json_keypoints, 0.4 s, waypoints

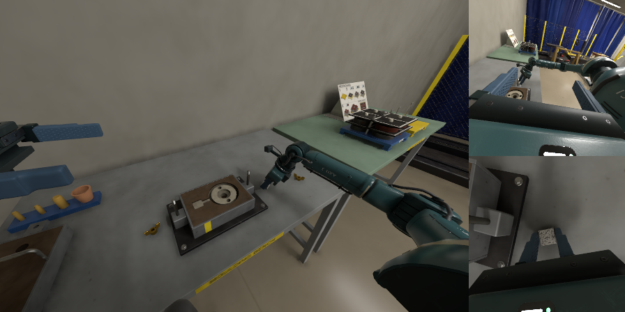R 546 -291 20, 33 29 -90, 65 -76 0, 33. L 340 121 375, 10 -99 -7, -99 -10 0, 110. Base. Camera 115 -25 478, 80 -24 -55, -28 -96 0
{"right": {"points": [505.9, -325.2, 127.8, 528.5, -270.7, 20.0, 562.8, -311.3, 19.8]}, "left": {"points": [327.6, 239.6, 383.7, 275.3, 113.8, 375.0, 404.6, 127.2, 375.6]}, "base": [0.0, 0.0, 0.000]}

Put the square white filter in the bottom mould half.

{"right": {"points": [503.5, -323.8, 132.8, 529.3, -273.0, 25.0, 557.4, -306.5, 24.8]}, "base": [-0.1, -0.1, 0.000]}
